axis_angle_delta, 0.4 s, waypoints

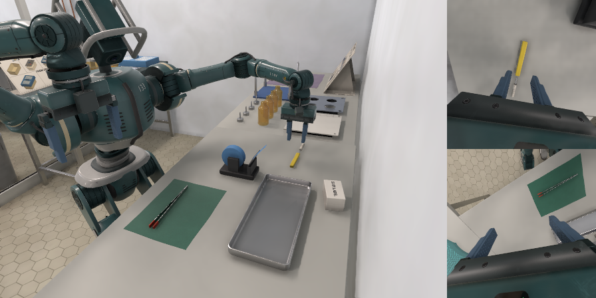R 390 -262 1186, 0 0 -100, 0 100 0, 110. L 532 386 969, 0 0 -100, -98 -22 0, 40. Base. Camera 933 -485 1440, -57 67 -48, 77 63 -5

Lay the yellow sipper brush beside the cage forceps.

right position: 0.0 0.0 0.0
left position: 0.5 1.4 -3.2; rotation: 0.42 -0.62 -0.67 0.3
